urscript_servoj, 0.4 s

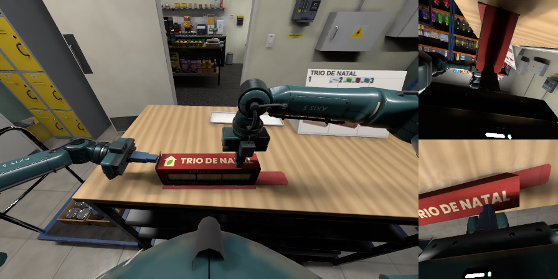R joints 97 33 -90 115 -84 91 -99, 383 -90 112, 1 0 -100, 1 -100 0, 0. L joints 59 73 -78 105 -16 56 -101, 402 174 112, 1 -98 -18, 100 1 0, 0. Torso joints 409. Base. Head 0 41. Camera 112 -1 445, 75 0 -66, 0 -100 0
servoj([1.6864, 0.5831, -1.5784, 2.0041, -1.4650, 1.5825, -1.7258]) # right
rq_move(255) # right
servoj([1.0255, 1.2684, -1.3626, 1.8245, -0.2723, 0.9689, -1.7703]) # left
rq_move(255) # left
set_torso([0.409])
set_base([0.000, 0.000, 0.0000])
set_head([-0.0007, 0.7212])

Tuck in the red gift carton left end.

servoj([1.6754, 0.5797, -1.5852, 2.0017, -1.4731, 1.5701, -1.7283]) # right
servoj([1.0069, 1.2622, -1.3651, 1.7988, -0.2692, 0.9848, -1.7957]) # left
set_base([0.000, 0.000, 0.0002])
